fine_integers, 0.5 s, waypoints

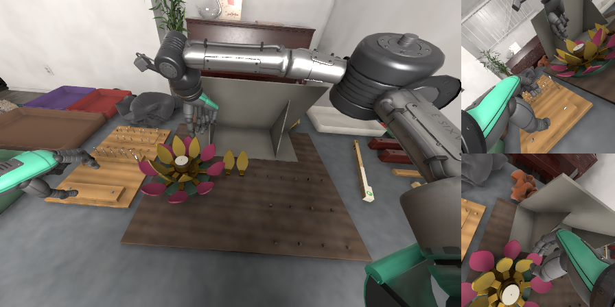R 563 -56 139, -16 14 -98, 73 -65 -21, 22, tips 15 28 124, 24 65 126, 6 66 125, -10 40 66, -21 39 60. L 491 239 96, 33 -26 -91, -71 57 -42, 58, tips 15 -10 124, 24 -84 125, 6 -83 126, -10 -41 66, -21 -39 60. Base. Camera 173 -27 429, 66 -25 -70, -29 -95 6
56309,-5596,13886,-26828,-12107,1244,2222,1488,2816,12395,2417,6520,12558,644,6555,12488,-986,4037,6598,-2130,3873,5968,49088,23928,9586,-12533,26109,-5755,5848,1549,-1007,12424,2354,-8373,12549,611,-8336,12555,-998,-4056,6603,-2114,-3903,5985,0,0,0

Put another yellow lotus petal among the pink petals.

50139,-17556,12776,-23771,-16092,-196,2405,1488,2716,12495,2417,6620,12558,644,6655,12588,-986,4037,6538,-2096,3921,5931,49073,23931,9612,-12531,26104,-5756,5883,1581,-1019,12426,2352,-8460,12547,609,-8360,12552,-1004,-4089,6593,-2159,-3964,5919,17,2,0
